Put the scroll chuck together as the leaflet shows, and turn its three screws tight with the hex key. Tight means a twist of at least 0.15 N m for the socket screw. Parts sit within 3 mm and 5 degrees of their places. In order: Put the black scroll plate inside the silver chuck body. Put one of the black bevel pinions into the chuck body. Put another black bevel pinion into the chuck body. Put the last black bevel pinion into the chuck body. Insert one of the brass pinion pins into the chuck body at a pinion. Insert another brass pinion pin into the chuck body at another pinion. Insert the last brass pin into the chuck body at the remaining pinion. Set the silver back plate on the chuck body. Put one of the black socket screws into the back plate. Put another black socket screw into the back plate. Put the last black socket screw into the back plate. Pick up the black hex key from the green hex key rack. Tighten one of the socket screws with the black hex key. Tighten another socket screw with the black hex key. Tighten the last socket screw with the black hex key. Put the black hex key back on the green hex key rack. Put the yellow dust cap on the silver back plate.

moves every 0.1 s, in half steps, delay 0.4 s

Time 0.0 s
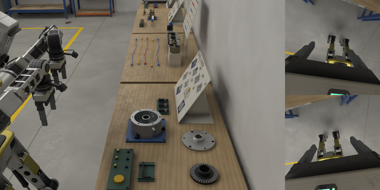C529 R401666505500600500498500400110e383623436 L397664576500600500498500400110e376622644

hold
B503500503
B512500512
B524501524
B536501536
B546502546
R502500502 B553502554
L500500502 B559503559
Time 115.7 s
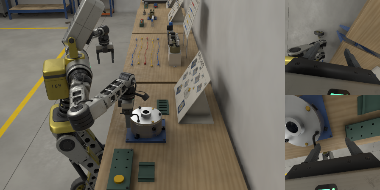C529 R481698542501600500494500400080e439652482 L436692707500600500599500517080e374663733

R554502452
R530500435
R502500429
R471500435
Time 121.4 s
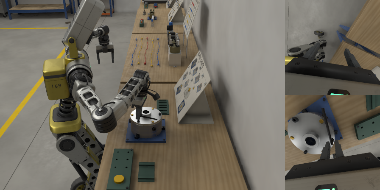C529 R491699550492600502473500404016e459659489 L436692707500600500599500517080e374663733

hold
R500500500500500498500
R500496500499498490500
R498492500496496484500
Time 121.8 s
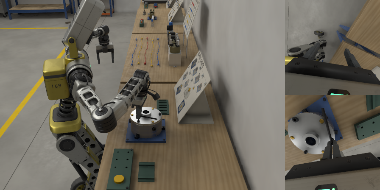C529 R491699550492600502473500404005e459659489 L436692707500600500599500517080e374663733

R498484500496496488500
R500480502499496496500
R502478516500494500500
R505478536500492500500
R507486564500488500500
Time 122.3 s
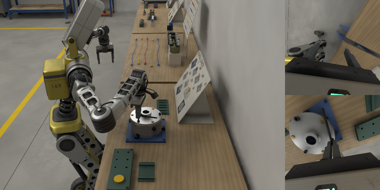C529 R491698551499600501475500403005e458659488 L436692707500600500599500517080e374663733

R510496585500486502500e588504565
R511502595500484500500e584486569
R511502593500484500500e574480571
R508504574500486500500e554482559
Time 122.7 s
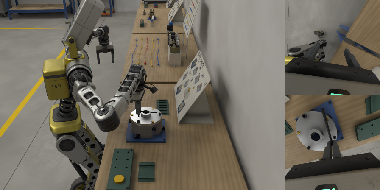C529 R491693554501600500479500402005e464659491 L436692707500600500599500517080e374663733

R507504550502490500500e531482538
R504502526e512488516
hold
hold
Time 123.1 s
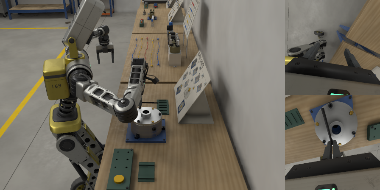C529 R493693574500600499491499400005e482658506 L436692707500600500599500517080e374663733

hold
R496504499
R494508499
R492510499
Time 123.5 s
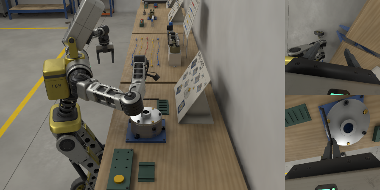C529 R494694581500600500495500400005e486656511 L436692707500600500599500517080e374662733

R492510499
R496508499500502500500
R498508498
R500506500
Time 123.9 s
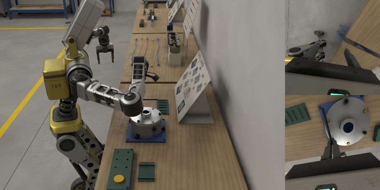C529 R493695581500600500495500400005e486656511 L436692707500600500599500517080e374662733

R500506500500502500500
R500506500
R500506500500504500500
hold
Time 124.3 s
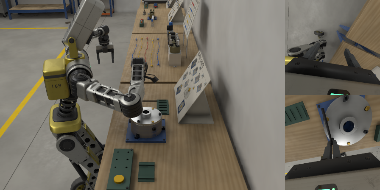C529 R492697581500600500494500400005e485657510 L436692707500600500599500517080e374662733

hold
R500502500500500500540
R500502500500500500540
R500502500500500500540
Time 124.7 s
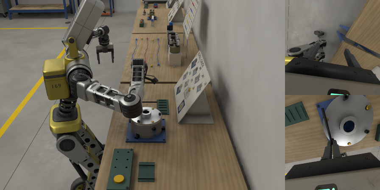C529 R492698581500600500493500400005e485657510 L436692707500600500599500517080e374662733

R500500500500500500535
hold
hold
R504500497
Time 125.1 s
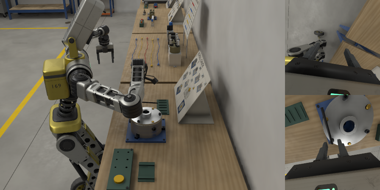C529 R492698581500600500492500400045e485658510 L436692707500600500599500517080e374663733

R521498489500498500500
R537496479500496500500
R543498460
R537500443
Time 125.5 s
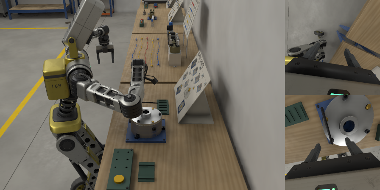C529 R492698581500600500492500400080e485658510 L436692707500600500599500517080e374663733

R513500432
R486500429
R460500443
R441500464
